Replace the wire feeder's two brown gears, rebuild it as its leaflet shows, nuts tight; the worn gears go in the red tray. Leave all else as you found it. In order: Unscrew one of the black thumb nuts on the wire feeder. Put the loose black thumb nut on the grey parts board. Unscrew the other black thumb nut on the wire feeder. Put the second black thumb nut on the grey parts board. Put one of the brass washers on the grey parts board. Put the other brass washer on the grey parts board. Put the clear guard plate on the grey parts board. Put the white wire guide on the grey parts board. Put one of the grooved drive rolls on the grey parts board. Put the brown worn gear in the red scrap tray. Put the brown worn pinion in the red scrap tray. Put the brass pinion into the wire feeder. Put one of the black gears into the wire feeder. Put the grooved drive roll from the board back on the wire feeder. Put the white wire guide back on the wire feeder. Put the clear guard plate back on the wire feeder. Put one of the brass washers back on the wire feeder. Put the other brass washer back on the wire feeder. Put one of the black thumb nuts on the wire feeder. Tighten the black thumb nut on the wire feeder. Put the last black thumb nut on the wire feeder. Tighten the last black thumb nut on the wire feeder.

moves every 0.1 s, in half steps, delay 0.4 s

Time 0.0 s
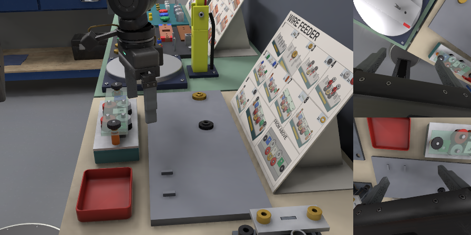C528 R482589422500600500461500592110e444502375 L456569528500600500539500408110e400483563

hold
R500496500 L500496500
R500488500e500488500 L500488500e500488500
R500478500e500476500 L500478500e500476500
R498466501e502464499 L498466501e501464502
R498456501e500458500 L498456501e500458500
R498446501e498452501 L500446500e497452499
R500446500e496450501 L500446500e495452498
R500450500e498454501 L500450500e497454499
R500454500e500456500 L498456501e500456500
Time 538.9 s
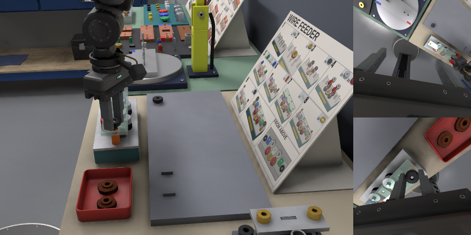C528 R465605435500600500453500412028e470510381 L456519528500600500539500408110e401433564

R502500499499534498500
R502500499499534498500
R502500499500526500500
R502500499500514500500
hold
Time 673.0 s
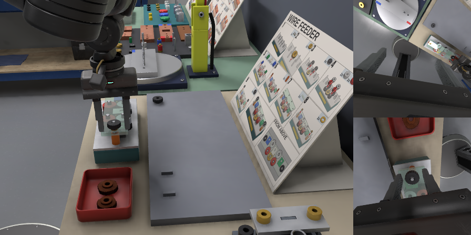C528 R465607435500600498401500483045e466526379 L456519528500600500539500408110e402432564

R498500501500458500500
R500500500500464500500
R501500502500480500500
hold
R500500500
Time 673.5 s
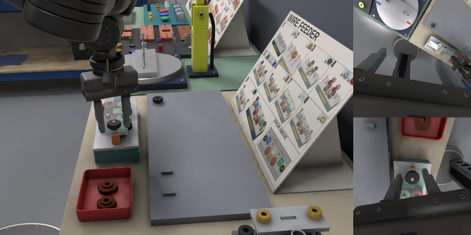C528 R465607435500600498412500453045e466526379 L456519528500600500539500408110e402432564

hold
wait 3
R500500500500500500460
R500500500500498500460
R500500500500500500460
R500500500500500500467
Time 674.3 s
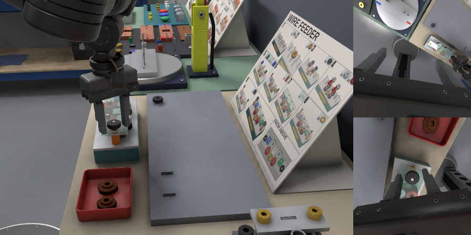C528 R465607435501600499419500442045e466526379 L456519528500600500539500408110e402432564

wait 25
R500500500500504500500
R500500500500512500500
R500500500500520500500
R500500500500522500500
R500500500500518500500
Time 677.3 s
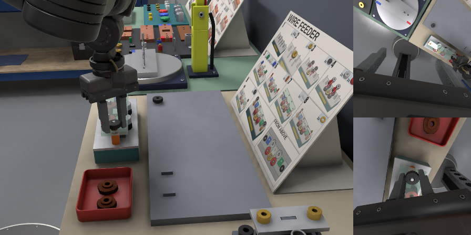C528 R465607435501600499419500442029e466526379 L456519528500600500539500408110e402432564

R499500503500512500500
R499500503500510500500
R501500502500510500500
R500500500500508500500
R500500500500508500500
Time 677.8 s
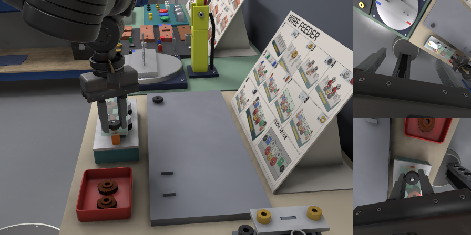C528 R465607435500600499412500453029e466526379 L456519528500600500539500408110e402432564

R500500500500508500500
R500500500500510500500
R500500500500512500500
R500500500500516500500
R500500500500520500500
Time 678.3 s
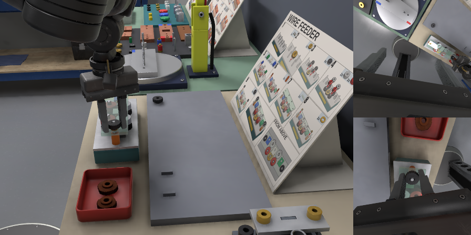C528 R465607435500600498409500459028e466526379 L456519528500600500539500408110e402432564

R498500501500522500500
R498500501500524500500
R500500500500526500500
R500500500500524500500
R500500500500518500500
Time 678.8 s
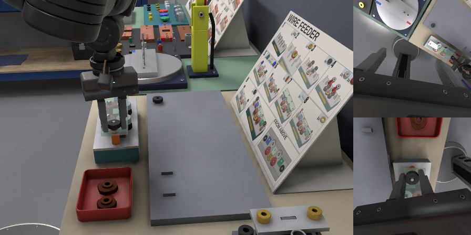C528 R465608435500600498404500471028e466526379 L456519528500600500539500408110e402432564

R500500500500514500500
R500500500500512500500
R500500500500512500500
R500500500500510500500
R500500500500510500500
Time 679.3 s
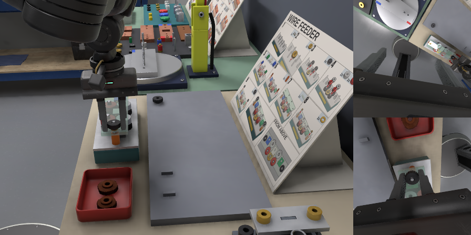C528 R465608435500600498401500487028e466526379 L456519528500600500539500408110e402432564

R500500500500512500500
R500500500500512500500
R500500500500498500500
hold
hold
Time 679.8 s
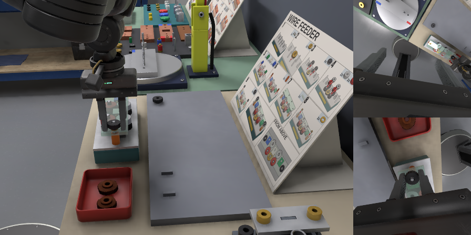C528 R465608435500600499400500493028e466526379 L456519528500600500539500408110e402432564

hold
hold
R500500500500498500516
hold
hold
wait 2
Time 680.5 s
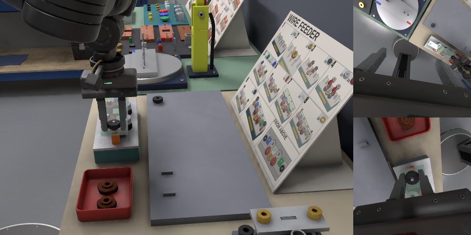C528 R465608435500600499400500493028e466526379 L456519528500600500539500408110e402432564

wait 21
R500498500
R498490501
R499480503e510472503
R500468506500496500500e515458507
R505460513500490500500e520454514
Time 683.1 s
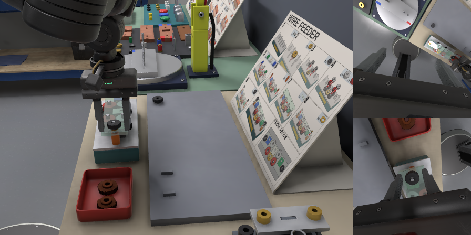C528 R465607435500600499400500492044e466526379 L456519528500600500539500408110e402432564

R509466526500480500500e526462525
R513478538500470500500e530470536
R517486543501464502500e530472542
R519488546501464502500e529474545
R516496550500464500500e529478551
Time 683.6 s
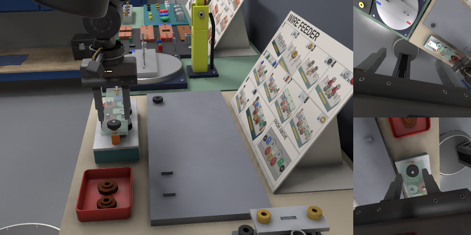C528 R466600438500600499401500485044e470517382 L456519528500600500539500408110e402432564

R513502555500464500500e530480559
R513506555500464500500e528480560
R515506554500464500500e526478561
R515506554502464499500e522476562
R513508555502464499500e520478561
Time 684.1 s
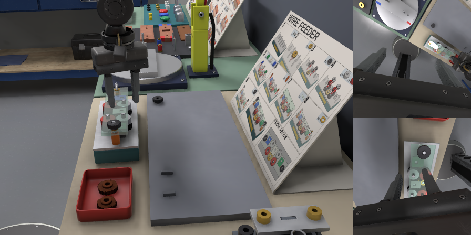C528 R470598450500600499411500455044e477511394 L456519528500600500539500408110e402432565

R512506553500464500500
R512508553500464500500
R513508555500466500500
R514508557500464500500
R513506555500464500500
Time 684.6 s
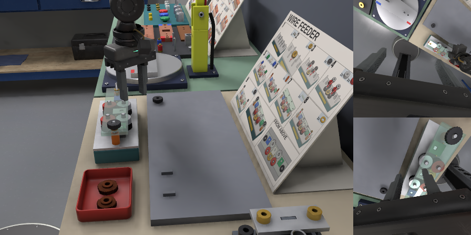C528 R474600464500600499430500429044e483506410 L456519528500600500539500408110e402433564

R513506555502464499500
R512508553502464499500
R513508555502464499500
R513506555500464500500
R516508556499464498500e499496558
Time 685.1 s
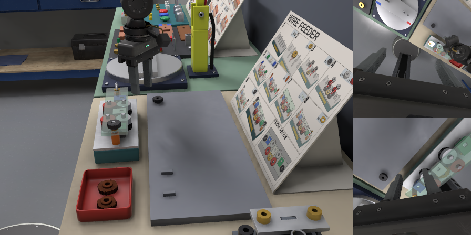C528 R477602478500600499456499410044e485507424 L456519528500600500539500408110e402433564

R516514556499464498500 Le503498501
R515520554500466500503
R515530554502466499500
R514542552502466499500
R513550538500476500496
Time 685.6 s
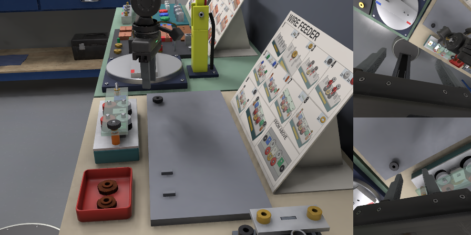C528 R481605492500600499487499401044e486507439 L456519528500600500539500408110e402433564

R507552521500486500500
R503544508
R499530503
R500514500
hold
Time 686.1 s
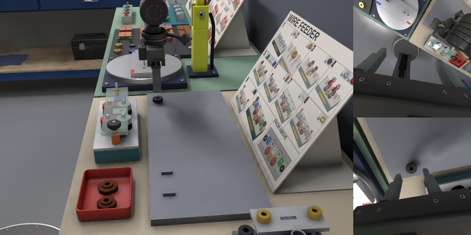C528 R484615503500600499511499401045e483514451 L456519528500600500539500408110e402432564

R500500500
hold
hold
hold
hold
hold
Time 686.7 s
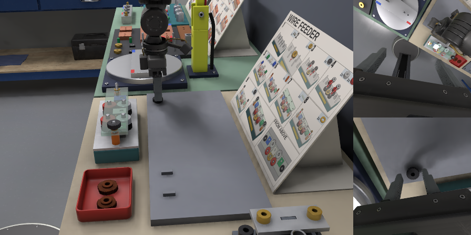C528 R484620503500600500511500401043e483517452 L456519528500600500539500408110e402432564

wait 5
R500500500
R500502500
R499506498
R499508498
R499510498
R500510500
R500510500
R500508500
hold
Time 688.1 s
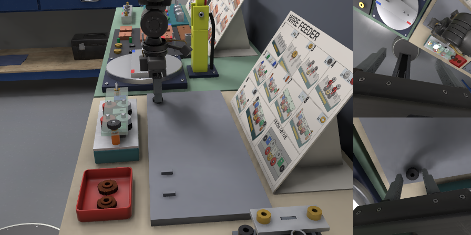C528 R484621503500600500511500401043e483518452 L456519528500600500539500408110e402432564

R500502500
hold
hold
hold
R500500500500500500496
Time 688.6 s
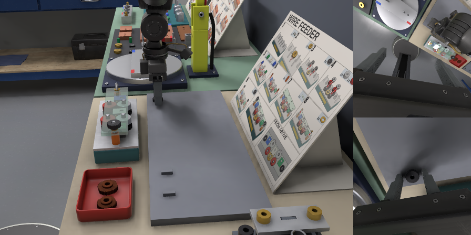C528 R484623503500600500511500401043e482519452 L456519528500600500539500408110e402432564

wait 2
R500500500500500500496
hold
R498500501500500500496
hold
R500498500500500500496
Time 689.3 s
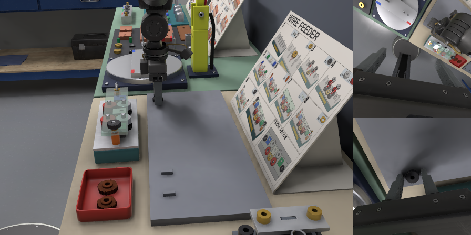C528 R484623503500600500511500401035e482519452 L456519528500600500539500408110e402432564

hold
R500498500499500498496
hold
R500500500500500500500
R500500500
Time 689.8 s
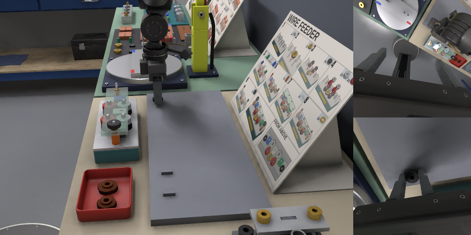C528 R484623503500600500511500401029e482519452 L456519528500600500539500408110e402432564

hold
hold
hold
hold
hold
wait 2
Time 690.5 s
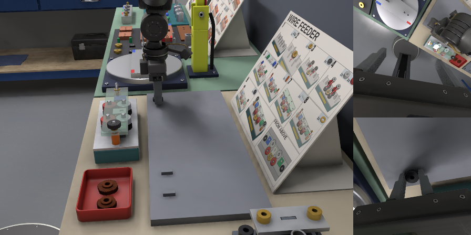C528 R484623503500600500511500401028e482519452 L456519528500600500539500408110e402432564

R500492500 Le492510496
R500482500
R499466498
R497452499
R490450495
R483450493
R477450489
R474452486
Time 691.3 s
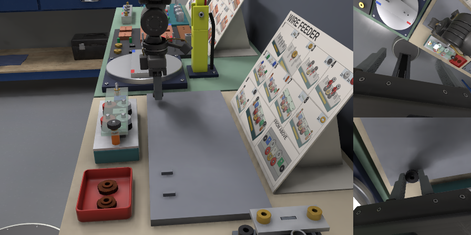C528 R484617503501600500511500401028e484516450 L456519528500600500539500408110e401434564

R473452484
R471454485
R464466481
R458478477
R452486473e503486484
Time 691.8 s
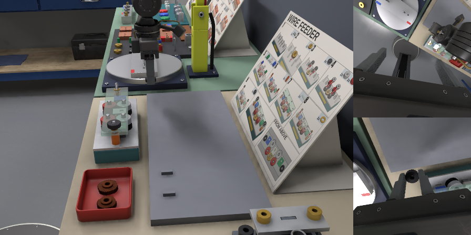C528 R479604500501600500511500401028e485508446 L456519528500600500539500408110e401434564

R450488473
R450490473
R451492475
R456504477
R464514481
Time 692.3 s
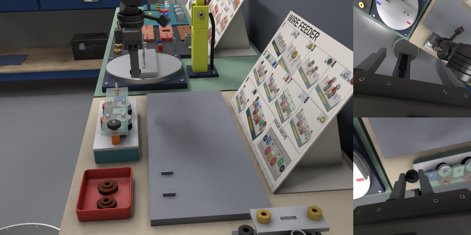C528 R468598494501600500511500401028e485504442 L456519528500600500539500408110e401434564

R479520488
R494518496
R500512500
hold
hold
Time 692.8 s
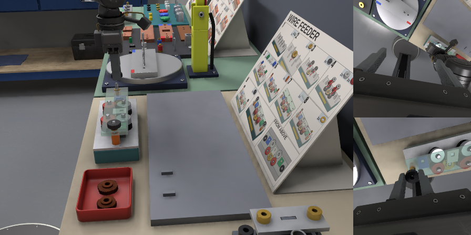C528 R458600489501600500511500401028e485506441 L456519528500600500539500408110e401434564

hold
hold
hold
hold
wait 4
R501502502
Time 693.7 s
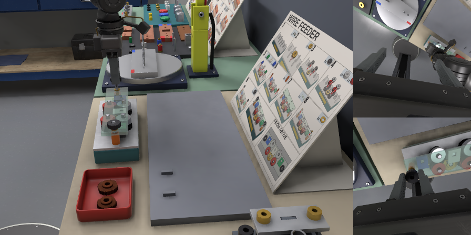C528 R458601489500600500511500401028e485507441 L456519528500600500539500408110e401434564

hold
R498504501
R498504501
R498506501
R500506500
R500506500
R500506500
R500506500
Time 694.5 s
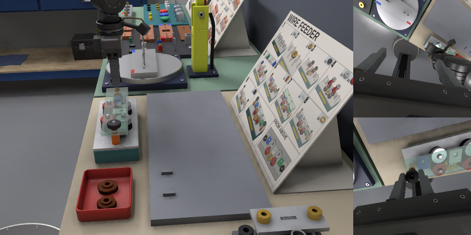C528 R458602489500600500511500401028e485508442 L456519528500600500539500408110e401434564

R500506500
R500504500
R500504500
R500504500
R500506500
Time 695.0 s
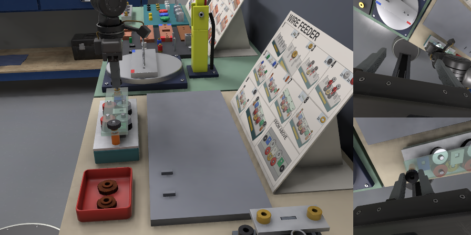C528 R458604489500600500511500401028e485510442 L456519528500600500539500408110e401434564

R500500500
hold
hold
hold
hold
hold
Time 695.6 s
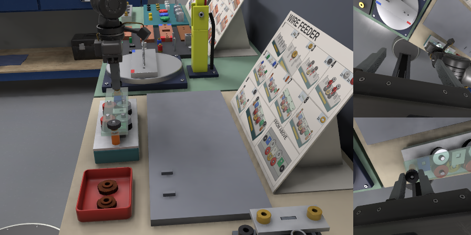C528 R458605489500600500511500401028e485510442 L456519528500600500539500408110e401434564

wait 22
R500500500500502500500
R500500500500514500500
R500500500500526500500
R500500500500532500500
R500500500500534500500
R500500500500534500500
R500500500500532500500
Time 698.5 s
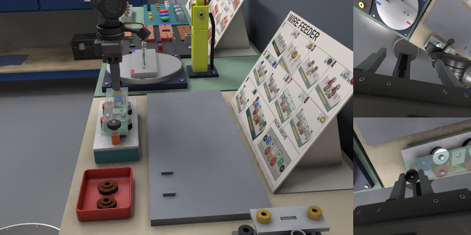C528 R458605489500600500505500400028e485511442 L456519528500600500539500408110e401434564

R500500500500532500500
R500500500500532500500
R500500500500532500500
R500500500500532500500
R500500500500532500500
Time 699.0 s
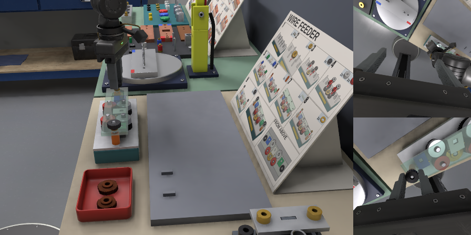C528 R458605489500600500476500403028e485512441 L456519528500600500539500408110e401434564

R500500500500532500500
R500500500500534500500
R500500500500534500500
R500500500500532500500
R500500500500532500500
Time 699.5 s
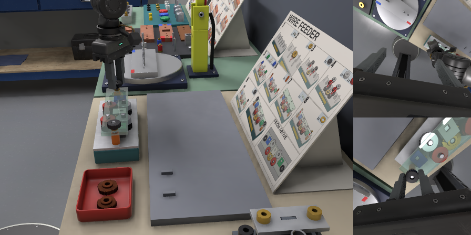C528 R458605489500600500450500414028e485513441 L456519528500600500539500408110e401434564

R500500500500532500500
R500500500500530500500
R500500500500518500500
hold
hold
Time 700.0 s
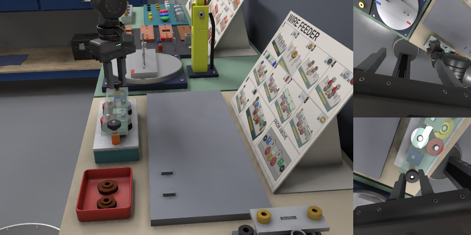C528 R458605489500600500427500432028e485514440 L456519528500600500539500408110e401434564

R500500500500508500500
R500500500500534500500
R500500500502560499500
R500500500502574499500
R500500500500576500500
